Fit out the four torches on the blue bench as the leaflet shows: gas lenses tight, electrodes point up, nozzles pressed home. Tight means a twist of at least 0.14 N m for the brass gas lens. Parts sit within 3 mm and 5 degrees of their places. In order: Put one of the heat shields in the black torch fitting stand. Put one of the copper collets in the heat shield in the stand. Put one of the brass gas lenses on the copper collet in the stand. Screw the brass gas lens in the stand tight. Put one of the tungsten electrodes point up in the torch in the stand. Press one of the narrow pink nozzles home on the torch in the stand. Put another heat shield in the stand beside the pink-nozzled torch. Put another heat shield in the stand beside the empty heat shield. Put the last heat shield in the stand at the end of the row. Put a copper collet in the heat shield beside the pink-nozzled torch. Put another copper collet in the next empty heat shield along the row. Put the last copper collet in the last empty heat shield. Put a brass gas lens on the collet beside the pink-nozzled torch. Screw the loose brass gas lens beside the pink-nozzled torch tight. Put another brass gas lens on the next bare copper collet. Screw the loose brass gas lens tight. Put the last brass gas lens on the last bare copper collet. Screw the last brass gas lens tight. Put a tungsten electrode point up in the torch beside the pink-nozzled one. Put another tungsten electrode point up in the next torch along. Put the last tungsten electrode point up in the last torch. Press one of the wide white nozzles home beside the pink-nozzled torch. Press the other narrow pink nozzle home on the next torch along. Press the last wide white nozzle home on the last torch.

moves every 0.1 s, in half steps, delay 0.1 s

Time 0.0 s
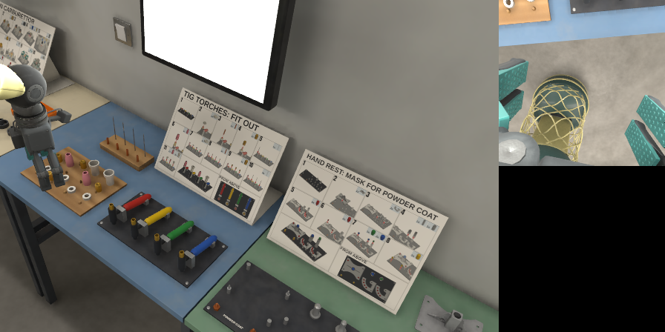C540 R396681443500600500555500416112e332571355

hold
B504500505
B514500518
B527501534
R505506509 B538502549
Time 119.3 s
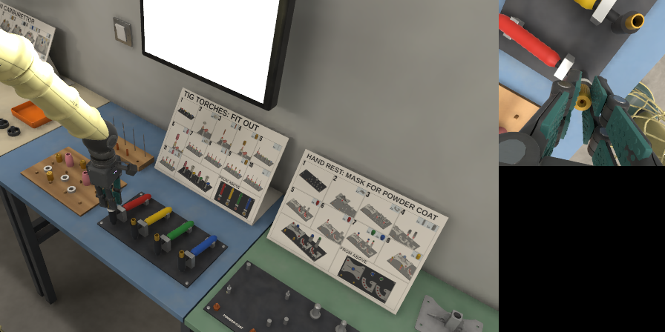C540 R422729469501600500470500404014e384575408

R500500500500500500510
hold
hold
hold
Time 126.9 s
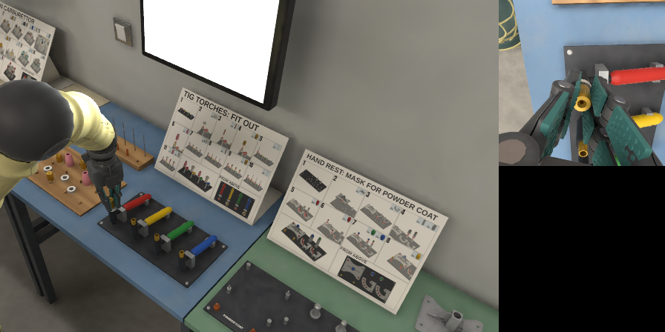C540 R422730469501600501584499554014e429594377

R498498501500566500500
R500498500500564500500
R500498500500564500500
R498498501500566500500
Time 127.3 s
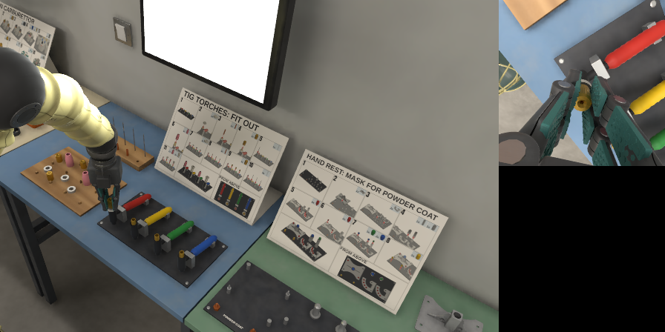C540 R422730469500600501600500506014e417587384

R498498501500566500500
R498498501499564498500
R498498501499564498500
R498498501500568500500
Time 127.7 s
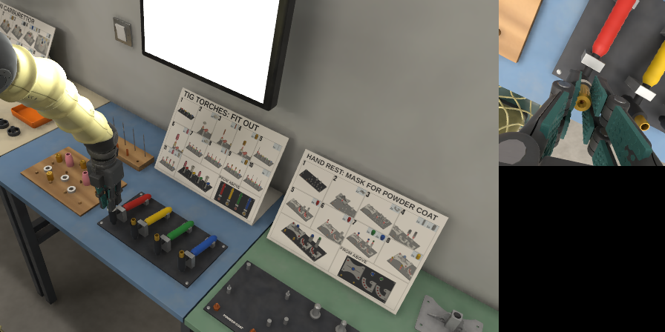C540 R422730469501600501590500457014e406581392

R498498501500568500500
R498498501500562500500
R498500501500474500500
hold
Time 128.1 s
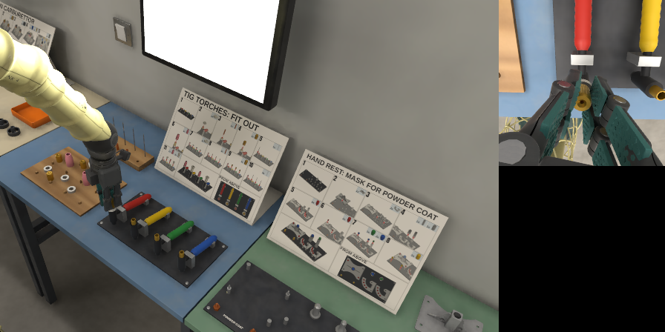C540 R422730469501600500559500419014e395577400

R500500500
hold
hold
R498500501500500500515
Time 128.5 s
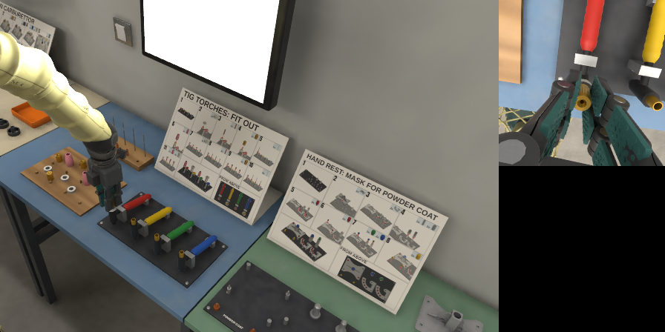C540 R422730469501600501575500433014e399578397

R498500501500500500509
hold
hold
hold
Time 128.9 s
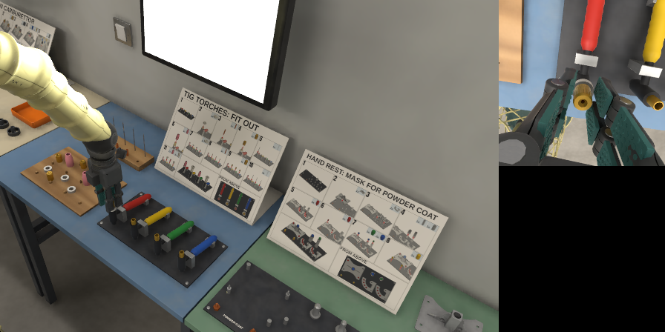C540 R422730469501600501575500433023e399578397

hold
hold
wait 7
R500498500500486500500
R500498500500462500500
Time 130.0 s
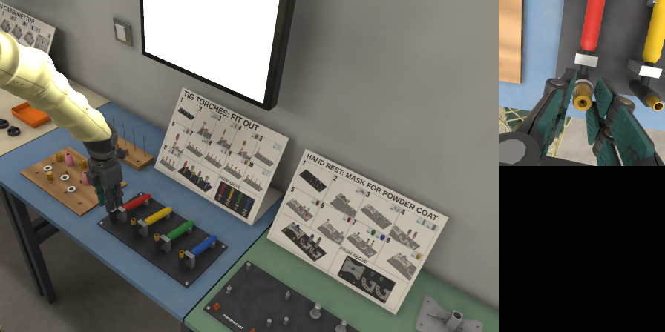C540 R422730469501600501575500433023e399578397

R500500500500446500500
R500502500499440498500
R500500500499438498500
R500498500500438500500
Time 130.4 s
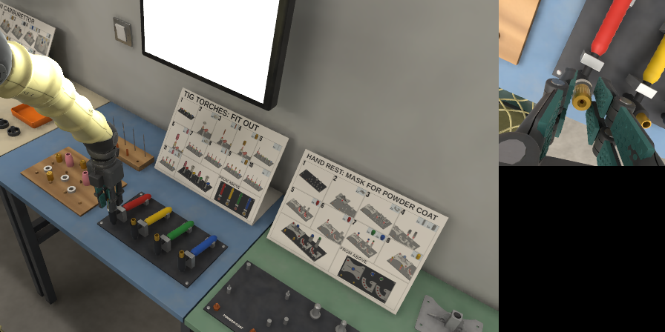C540 R422730469501600501593499464023e406581392

R500498500500440500500
R500500500500442500500
R498500501497440499500
R498500501499454498500
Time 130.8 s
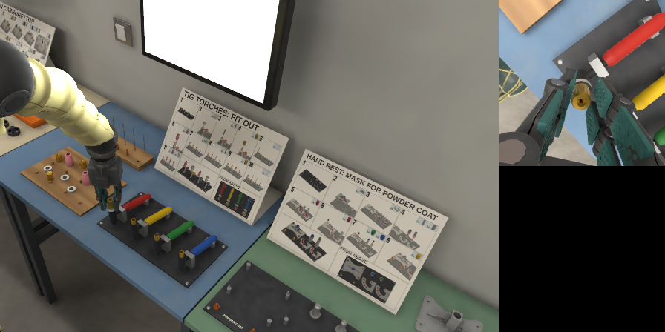C540 R422729469501600501599499510023e416585385

R498500501500478500500
R497500499
hold
hold
